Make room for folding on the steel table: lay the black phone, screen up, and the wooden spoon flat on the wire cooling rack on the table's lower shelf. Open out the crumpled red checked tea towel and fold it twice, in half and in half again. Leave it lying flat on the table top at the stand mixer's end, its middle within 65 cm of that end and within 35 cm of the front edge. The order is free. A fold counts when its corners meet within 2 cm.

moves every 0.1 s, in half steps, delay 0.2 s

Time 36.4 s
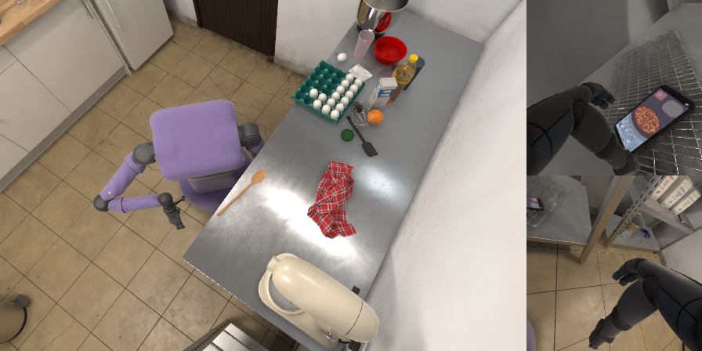C568 R387896348494597524520525405083t517489604i526592607m507592607e309842356 L518944348499600500404499529083t516514602i526405605m507405605e510892433

L495482603
L494482602500504500500e523474591
L493482604e525466590
L493484604502504501500e522458589
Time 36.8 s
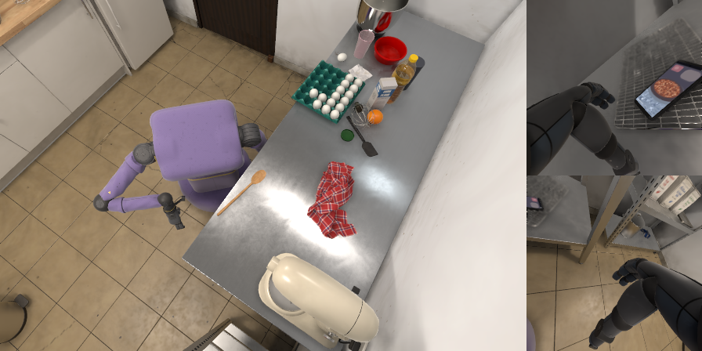C568 R387896348494597524520525405083t517489604i526592607m507592607e309843356 L517940370499600500405499532083t516514602i526405605m507405605e514889455

L493486604502506501500e518450587
L493488604500506500500e519442585
L491490603500506500500e519436581
L490492605500508500500e517430575
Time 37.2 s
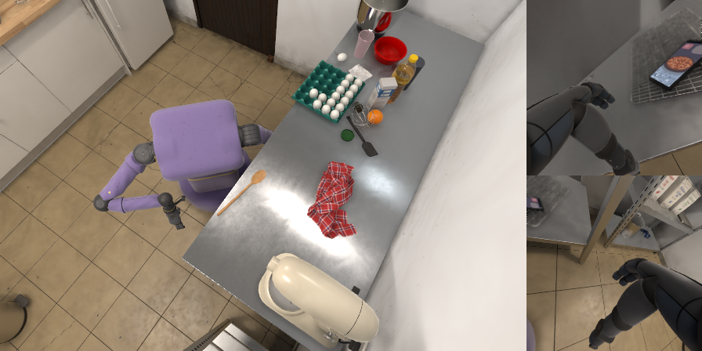C568 R387896348494597524520525405083t517489604i526592607m507592607e309842356 L515937393499600500406499535083t516514602i526405605m507405605e518877475

L490492605500508500500e516424571
L490492605500508500500e516420562
L486494605500506500500e509422554
L482494604500506500500
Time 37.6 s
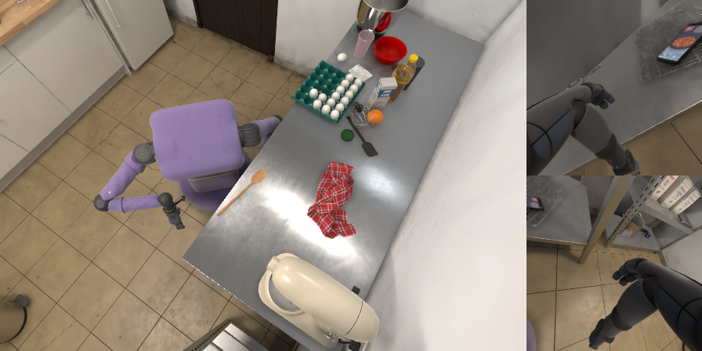C568 R388896348494597524520525405083t517489604i526592607m507592607e309843356 L513936415499600500409499541083t516514602i526405605m507405605e522861491

L476496603500508500500
L469496602500508500500e493436536
L464498600502506501500
L462498595502506501500
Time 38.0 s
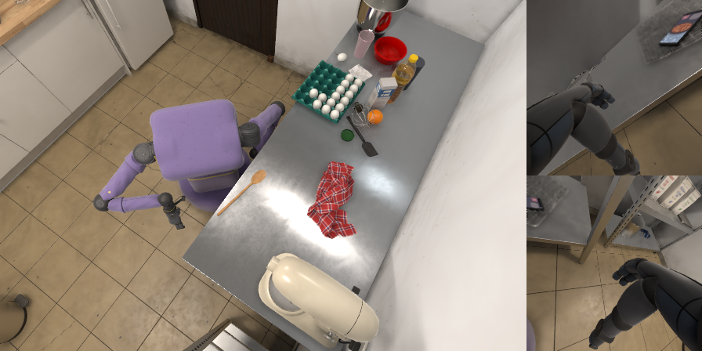C568 R388896348494597524520525405083t517489604i526592607m507592607e309842356 L509935437499600500411499545083t516514602i526405605m507405605e521845501

L466498581499506502500
L474498563499506502500
L485498537
L493498515
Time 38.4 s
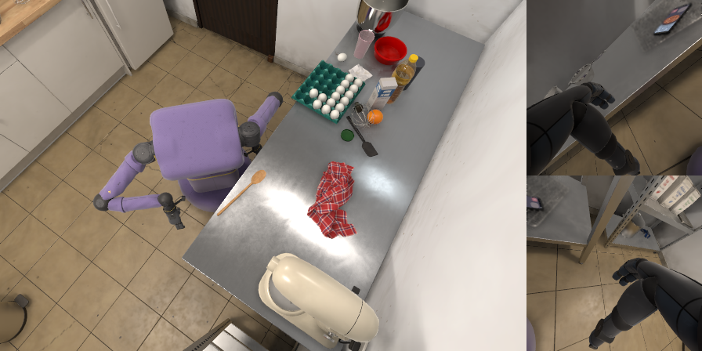C568 R387896348494597524520525405083t517489604i526592607m507592607e309842356 L502935455498600500413499549083t516514602i526405605m507405605e517836506

hold
hold
hold
hold
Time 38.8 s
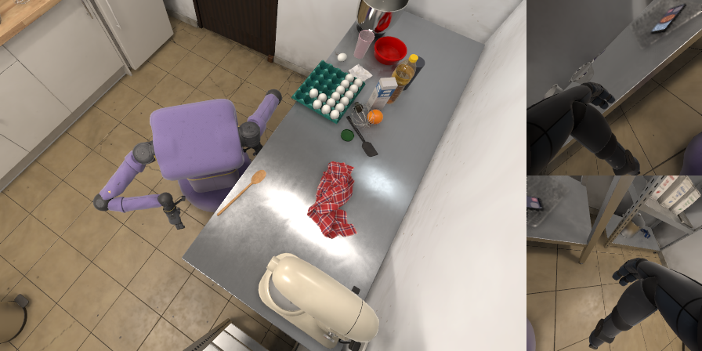C568 R388896348494597524520525405083t517489604i526592607m507592607e309842356 L501935458498600500413498550083t516514602i526405605m507405605e517835506

hold
L502500501
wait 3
R499496502
R499492502 L500494500
R500484500 L500488500e484488511
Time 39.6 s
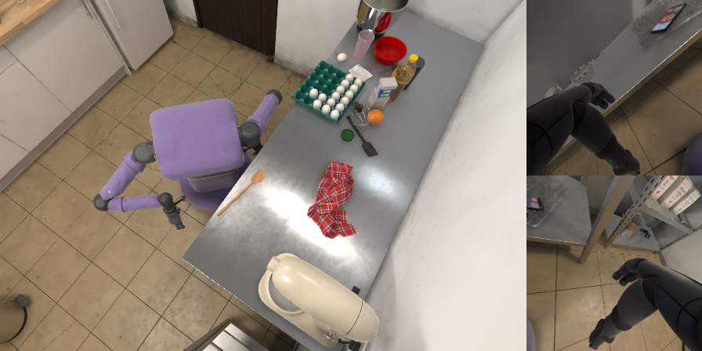C568 R387896348494597524520525405083t517489604i526592607m507592607e309842356 L501935458498600500413498550083t516514602i526405605m507405605e517835506

R502478501e500490509 L500480500e474482519
R501472503498500499500e501482513 L497474501498500499500e475478522
R498466504e500472515 L497468501e478474521
R499462502e500464515 L500462500e477470522
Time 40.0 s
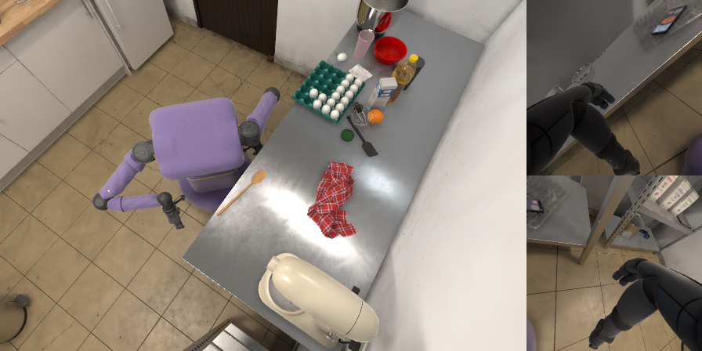C568 R388892348495597523520524405083t517489604i526592607m507592607e309839358 L501931458498600500414499550083t516514602i526405605m507405605e513831509

R500454500e502458516 L500456500e476466524
R499448502e500454515 L501452503e478462525
R499444502e501454513 L500446500e478458525
R501452503e501456512 L500450500498500499500e479464521
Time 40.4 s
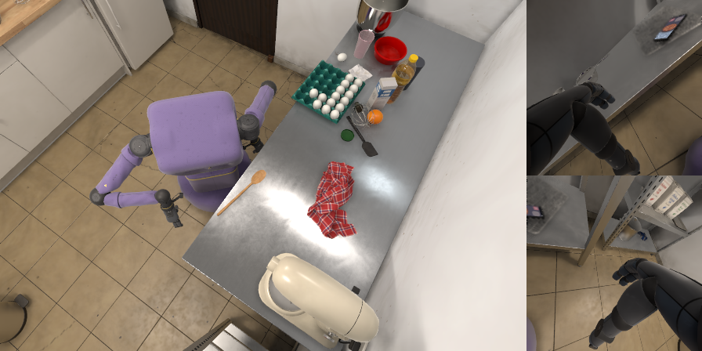C568 R387883348495597523520524405083t517489604i526592607m507592607e309830361 L501922458498600500414499550083t516514602i526405605m507405605e508823515

R502458501e503460512 L499458502e483470519
R500456500e502458514 L500458500e483472519
R499454502e501456513 L500456500e483472519
R499460502e501458513 L499460502e486474518
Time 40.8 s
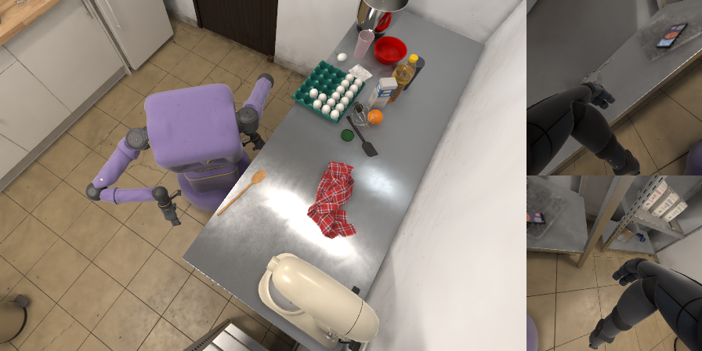C568 R388873348495597524520524405083t517489604i526592607m507592607e309821364 L501912458499600499414499550083t516514602i526405605m507405605e504816519

R499460502e503458512 L500460500e486474516
R499454502e501456512 L500456500e486472518
R501456503e501458512 L499458502e486472516
R500460500e503460512 L499460502e487474514
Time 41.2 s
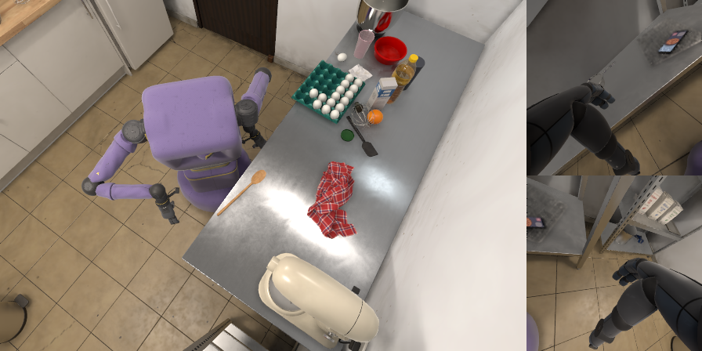C568 R387864348495597524520524405083t517489604i526592607m507592607e309811367 L501904458499600499414499550083t516514602i526405605m507405605e500809523

R500460500e503458512 L500460500e487474514
R499456502e503456512 L500456500e486472516
R501456503e503456512 L502456501e487472514
R501454503e503454512 L499456502e487470514
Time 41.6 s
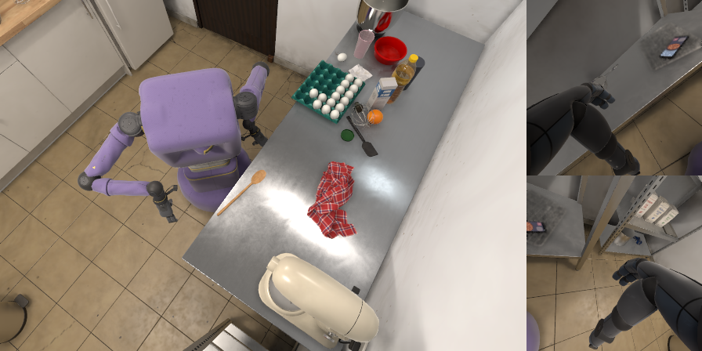C568 R387855348495597524520524405083t517489604i526592607m507592607e310802370 L501895458499600499414499550083t516514602i526405605m507405605e498803527

R499452502e501452512 L499452502e485470513
R499454502e502454510 L499454502e485470513
R500458500e502458510 L499458502e486472511
R500458500e502460510 L500458500e489474510
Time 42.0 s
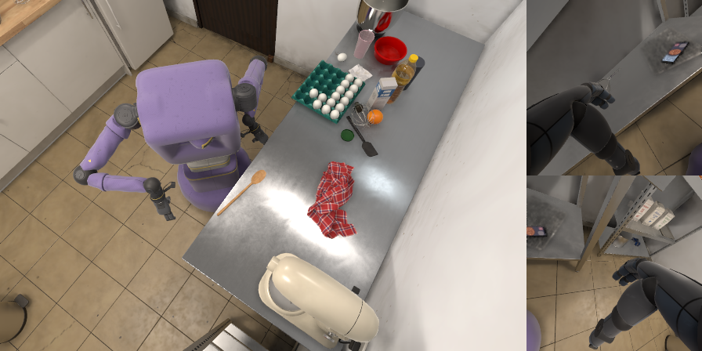C568 R387845348495597524520524405083t517489604i526592607m507592607e310792372 L501885458499600499414499550083t516514602i526405605m507405605e494796530

R499458502e502460510 L500458500e489474510
R501458503e503460508 L499460502e487474510
R501458503e503460508 L499460502e487474510
R499460502e503460508 L502460501e488474508
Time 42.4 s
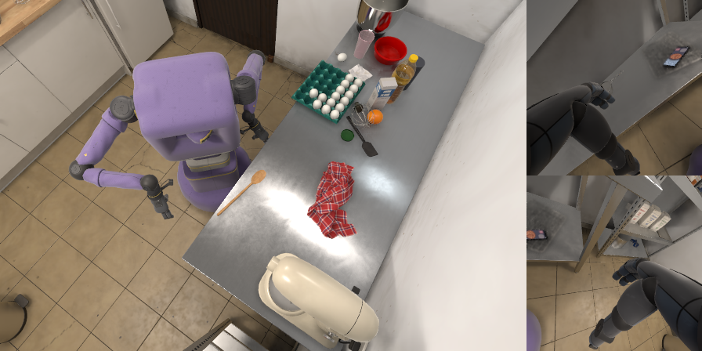C568 R388837348495597524520524405083t517489604i526592607m507592607e310783374 L501877458499600499414499550083t516514602i526405605m507405605e492790532

R499460502e502460510 L502460501e488474508
R499460502e502460510 L499460502e488474508
R500456500e503460508 L499458502e488472508
R500458500e503460508 L499458502e488472508
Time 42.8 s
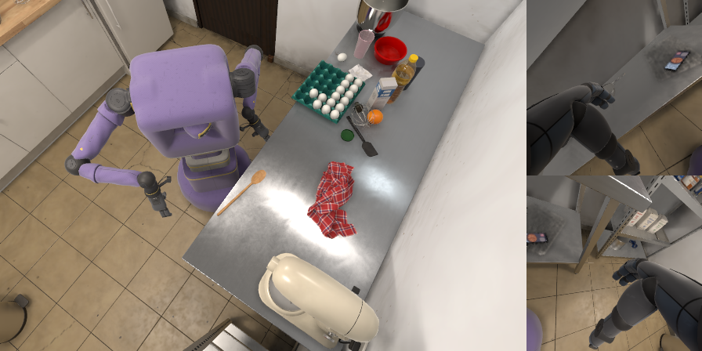C568 R387829348495597524520524405083t517489604i526592607m507592607e311775376 L501868458499600499414499550083t516514602i526405605m507405605e489783534

R500458500e503458508 L499458502e486472507
R501458503e503458508 L499458502e486472507
R501458503e504460506 L500458500e487472505
R499462502e504462506 L500462500e487474505
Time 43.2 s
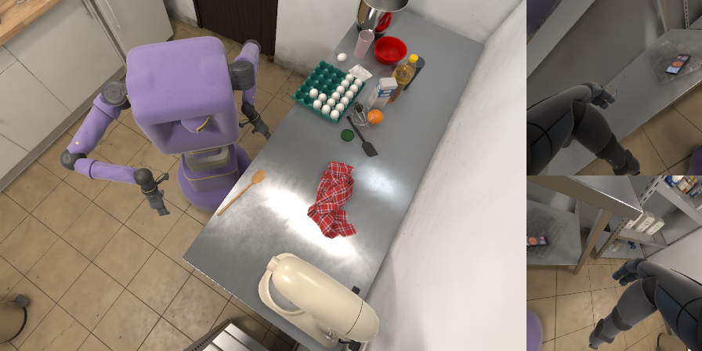C568 R387820348495597524520524405083t517489604i526592607m507592607e311766378 L501859458499600499414499550083t516514602i526405605m507405605e486777536

R499464502e503462508 L499462502500498500500e485474504
R499458502e503460508 L499458502e485470504
R499454502e504458506 L501456503e483468503
R499456502e502458505 L501458503e480468504
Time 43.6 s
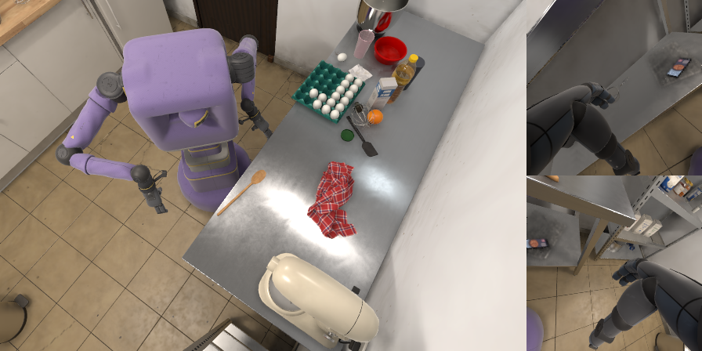C568 R387812348495597524520524405083t517489604i526592607m507592607e312757379 L501851458499600500413499550083t516514602i526405605m507405605e483770537

R501460503e505460504 L500460500e481470503
R501460503e505460504 L500458500e479470502
R499460502e504462506 L499460502e478470501
R499464502e504464506 L499464502e476470500
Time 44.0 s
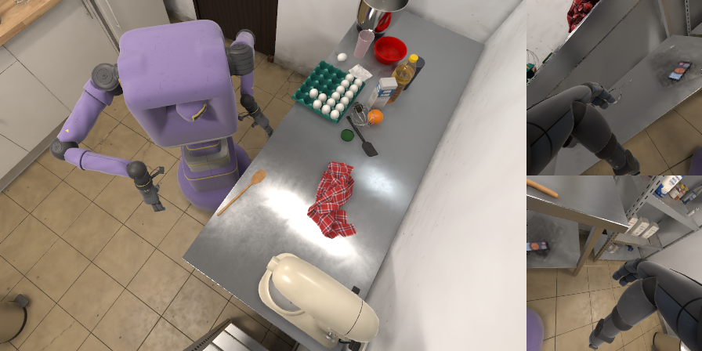C568 R388803348495597524520524405083t517489604i526592607m507592607e312748381 L501842458499600500413499550083t516514602i526405605m507405605e479764538

R502470501500500500500e505466504 L499470502e477474496
R502478501e503474503 L500478500e477482496
R499484502 L500486500e475490497
L499492502e477496498
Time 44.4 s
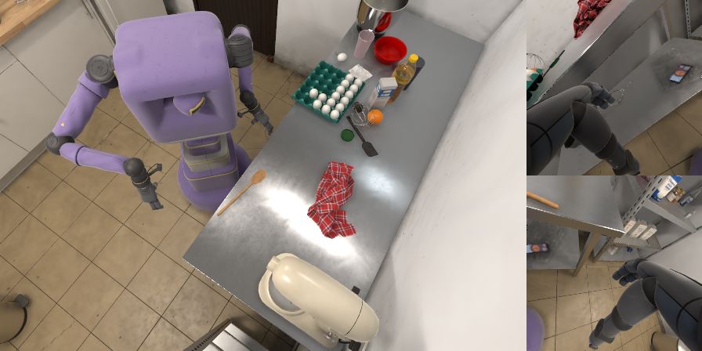C568 R388797348495597524520524405083t517489604i526592607m507592607e313741382 L501836458499600500413499550083t516514602i526405605m507405605e474758537

Le487498499
hold
L501496503
hold
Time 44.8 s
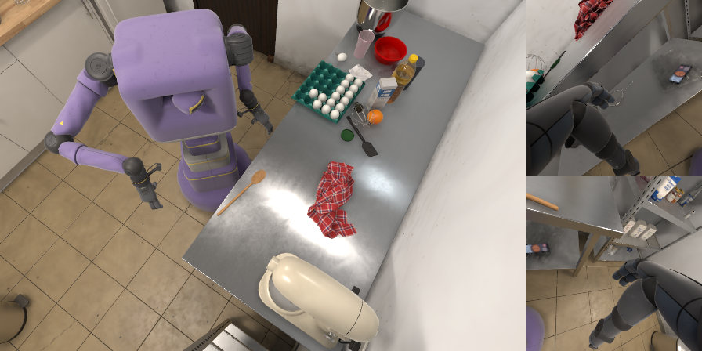C568 R387797348495597524520525405083t517489604i526592607m507592607e313740382 L501835458499600500413499550083t516514602i526405605m507405605e471758537

hold
R499492502 L499494502e513496501
R499480502e501488503 L501482503e537486506
R501466503e503474503 L501468503e554472507
R501454503e503462503 L501456503e561462505
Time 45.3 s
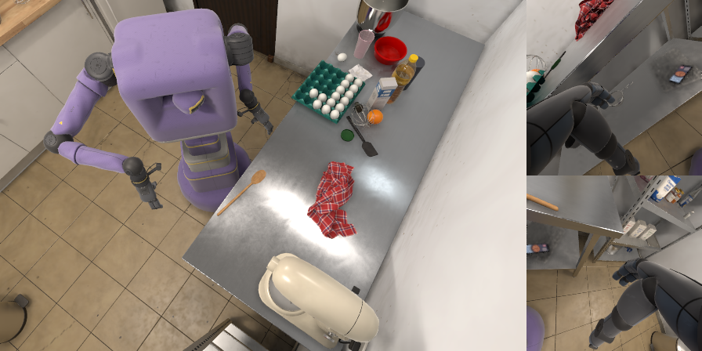C568 R387795348495597524520524405083t517489604i526592607m507592607e313739382 L501834458499600500413499550083t516514602i526405605m507405605e474756538

R502444501e501456503 L501446503e547456503
R501446503e501456503 L501448503e523458504
R499456502e503460503 L499458502e506464501
R499458502e503460503 L499458502e502466501
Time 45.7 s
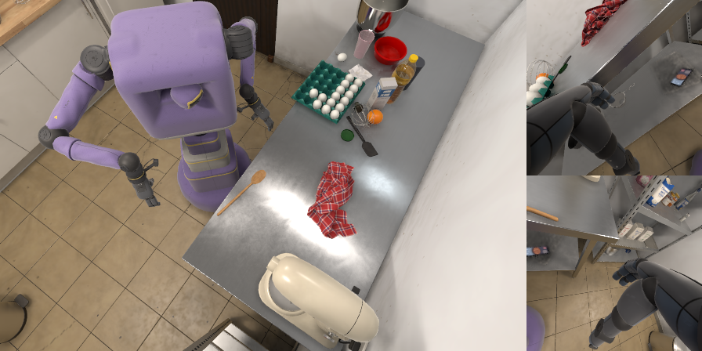C568 R388784348495597524520525405083t517489604i526592607m507592607e313730383 L501823458499600499413499550083t516514602i526405605m507405605e483747539

R501460503e501462503 L499460502e500466500
R501460503e501462503 L499460502e500466500
R499462502e501462503 L499462502e500466500
R499460502e501462503 L499460502e500464500
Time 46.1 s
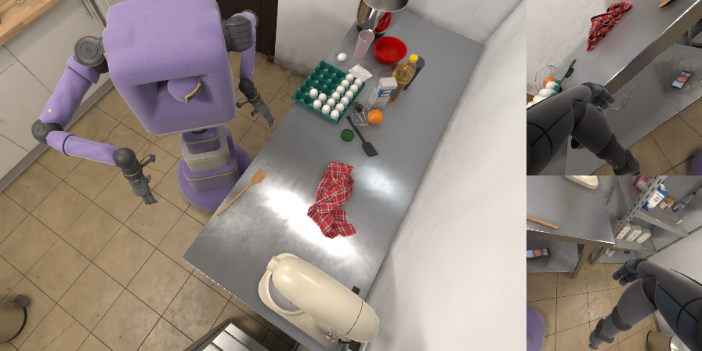C568 R388776348495597524520525405083t517489604i526592607m507592607e313722383 L501815458499600500413499550083t516514602i526405605m507405605e484739539

R499458502e501462503 L501460503e500464500
R499458502e501462503 L501460503e500464500
R501466503e503464503 L501466503e501466498
R501476503e504470502 L499476502e500474496
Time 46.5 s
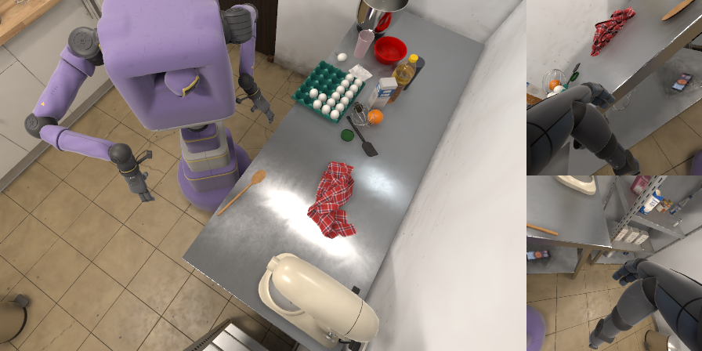C568 R387768348495597524520525405083t517489604i526592607m507592607e313714384 L501807458499600500413499550083t516514602i526405605m507405605e484732540

Le499488497
L499498502502500501500
hold
hold
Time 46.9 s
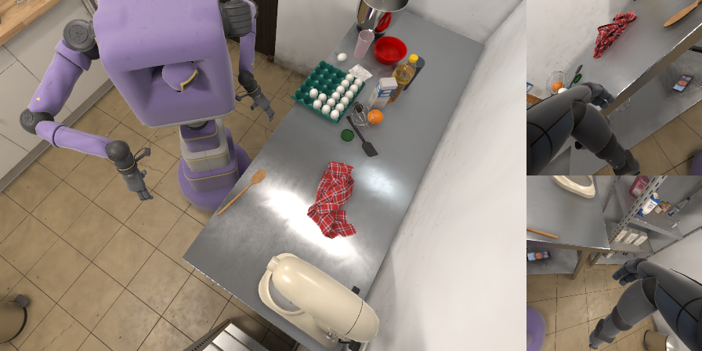C568 R388766348494597524520525405083t517489604i526592607m507592607e314710384 L501804458498600500413498550083t516514602i526405605m507405605e484728539

L501496503
L502494495t500494503i500508502m500508502
L510488474499502497500t500490503i500511501m500511501
L518482449499504497500i500510501m500510501
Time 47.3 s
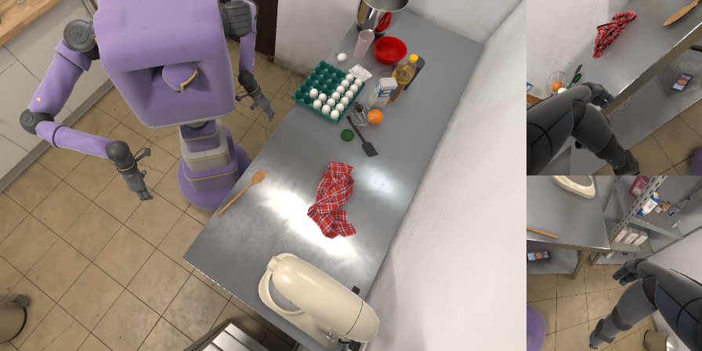C568 R387765348495597524520525405083t517489604i526592607m507592607e314710384 L501804458498600501413498550083t516513603i526407605m507407605e484729539

L526474428500504500500t500492501i500513500m500513500
L529468410500504500500t500490500i500513500m500513500e543558438
L528468403501504498500t500487500i500512500m500512500e542564425
L523472401501506498500t500488500i500512500m500512500e533564416
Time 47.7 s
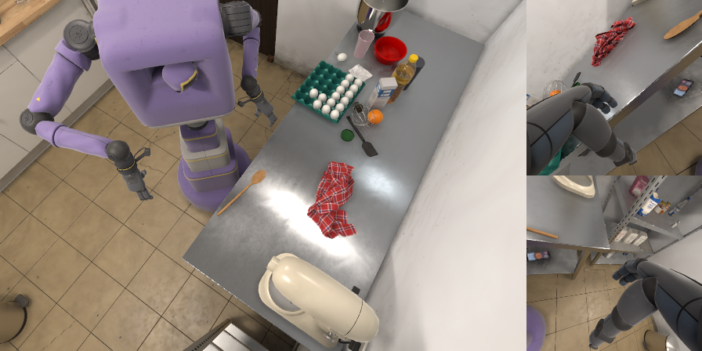C568 R387765348495597524520524405083t517489604i526592607m507592607e314710384 L506799443499600500415499552063t517501606i526423606m507423606e490739530

L507478400500506500500t500488500i500510500m500510500e523562409
L493482398500508500500t500490500i500505500m500505500e511558402
L478488398498508499500t500497500i500503500m500503500e499552399
L469494398498508499500t500497500e491546397
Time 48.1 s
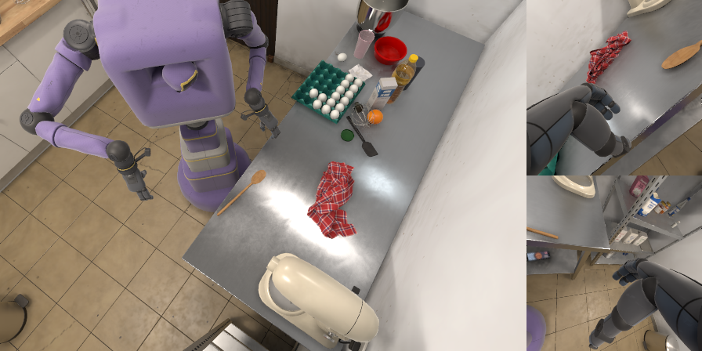C568 R388765348495597524520525405083t517489604i526592607m507592607e314710384 L508795421499600501417499556036t516487606i526435606m507435606e495752510

L465496401500508500500t501500500i500502500e487538398
L465496401500508500500i500501500m500501500e485528397
L465496401498508499500t500496500i500503500m500502500
L465498403498508499500t500499500i500501500m500501500e491512402
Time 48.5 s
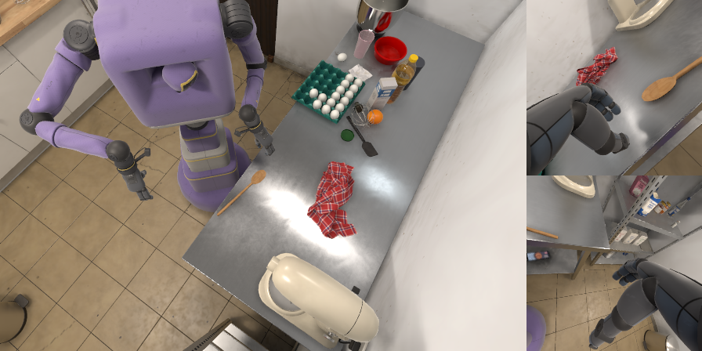C568 R387765348495597524520525405083t517489604i526592607m507592607e313710384 L501794399499600501421499561033t517485606i526436606m507436606e493760488

L461502410500508500500t500499500i500499500m500499500e508502405
L460504418500508500500i500499500m500499500e519494410
L458506428500506500500e510490419
L457510435500506500500e502488426
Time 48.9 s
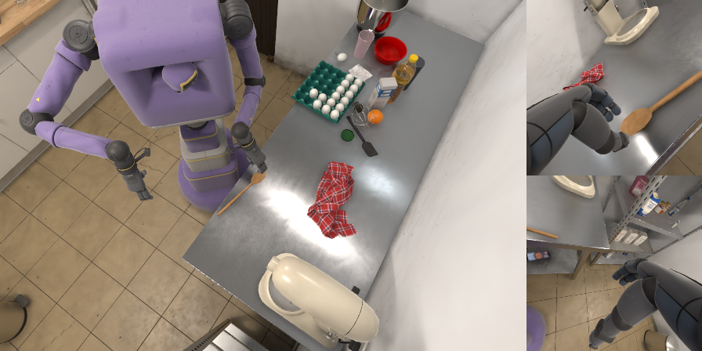C568 R387765348495597524520525405083t517489604i526592607m507592607e313710384 L492795378500600501425499566031t517483606i526436606m507436606e493761467

L453512439497506501500e504484427
L455514445497506501500e507480431
L463522455e506480437
L473530466500502500500e496486455
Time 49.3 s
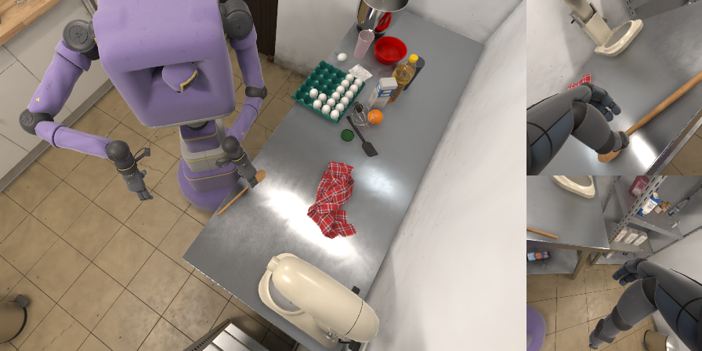C568 R387765348495597524520525405083t517489604i526592607m507592607e313710384 L482798364500600501428499569031t517483606i526436606m507436606e494758452

L488534484500502500500
L496530498
L500518504
hold
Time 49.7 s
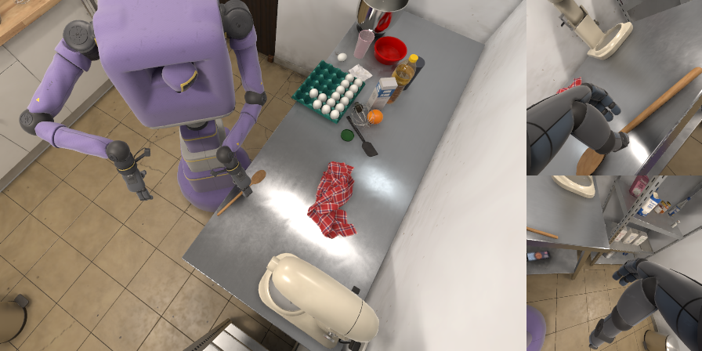C568 R387765348495597524520525405083t517489604i526592607m507592607e313710384 L478806359500600501429499570031t517483606i526436606m507436606e493756446

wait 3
L501496503
hold
L501496503
hold
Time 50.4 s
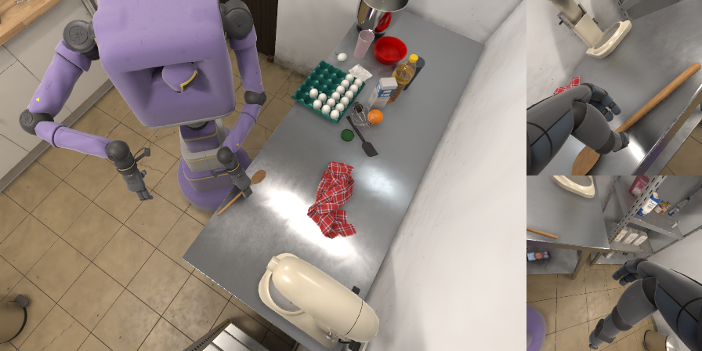C568 R387765348495597524520525405083t517489604i526592607m507592607e313710384 L478806360500600501429499570031t517483606i526436606m507436606e493756446

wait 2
L501500503
L501506503
L501508503
L499508502
L500508500
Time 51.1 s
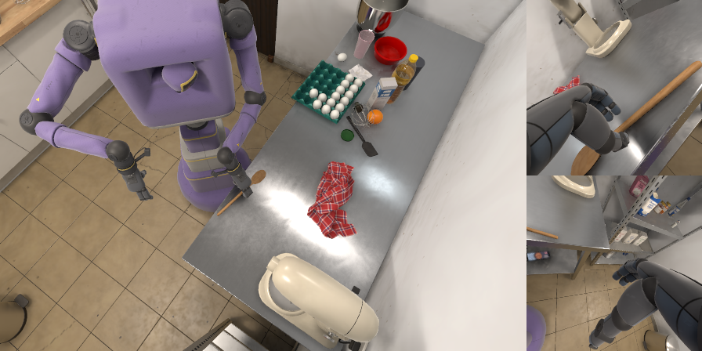C568 R387765348495597524520525405083t517489604i526592607m507592607e313710384 L478808360500600501429499570031t517483606i526436606m507436606e493757446

L500508500
L502508501
L502508501499498502500
L501508503
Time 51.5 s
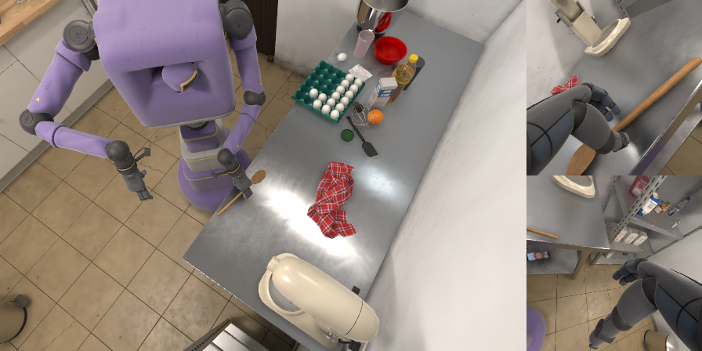C568 R387765348495597524520525405083t517489604i526592607m507592607e313710384 L478810359500600501429499570031t517483606i526436606m507436606e492757446

L501508503
L500508500
L501498503
hold
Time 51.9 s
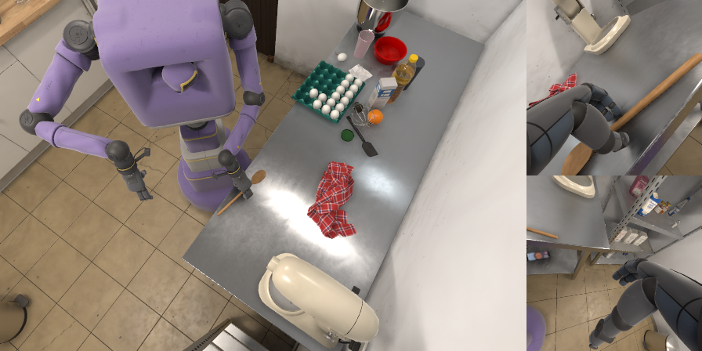C568 R387765348495597524520524405083t517489604i526592607m507592607e313710384 L478812359499600500428499569032t516484606i526437606m507437606e491756446

L501498503
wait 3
Lt500498500m500501500
L499498502t500495500i500504500m500504500
Lt500495500
L500500500t500495500i500505500m500505500
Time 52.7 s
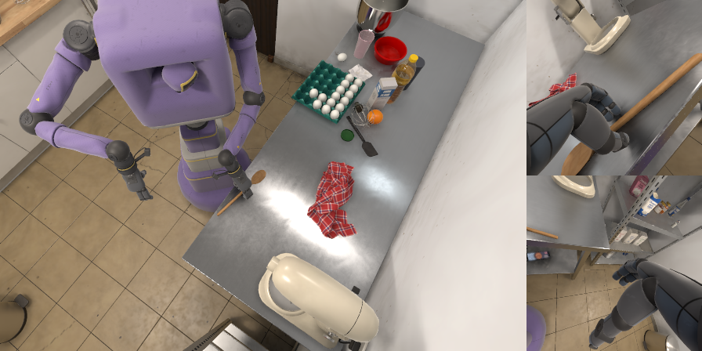C568 R387765348495597524520525405083t517489604i526592607m507592607e313710384 L478812359499600501428499569031t517483606i526437606m507437606e491757446

Lt500495500i500504500m500504500
L501502503i500504500m500504500
Lt500495500i500504500m500504500
L503502503501498498500t500495500i500504500m500504500
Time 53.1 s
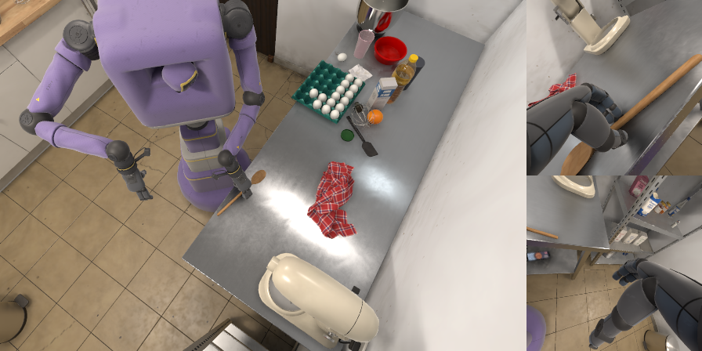C568 R387765348495597524520524405083t517489604i526592607m507592607e313710384 L478812359499600501428499569020t516478606i526443606m507443606e491757446

Lt500494499i500504500m500504500
Lt500493499i500504500m500504500
L503504503500500500500i500504500m500504500
Lt500495500i500504500m500504500
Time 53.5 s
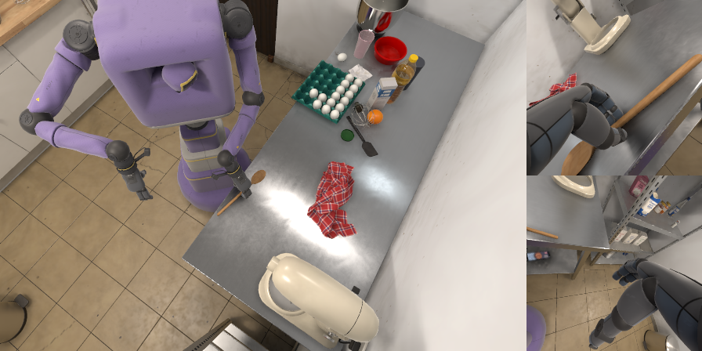C568 R387765348495597524520525405083t517489604i526592607m507592607e313710384 L478811359499600501428499569012t516475606i526447606m507447606e491756445

Lt501499500i500499500m500501500
Lt501495499i500502499
Lt501491497i500505498m500502499
Lt502488496i500507497m500503498
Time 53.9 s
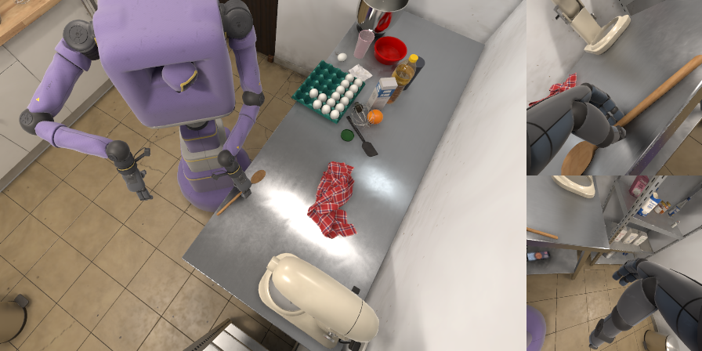C568 R387765348495597524520525405083t517489604i526592607m507592607e313710384 L478811359499600501428499569009t516473606i526449607m507449607e491756445

hold
L502498505t501489497i500508497m500504499
L500480504m500504499
L501458503
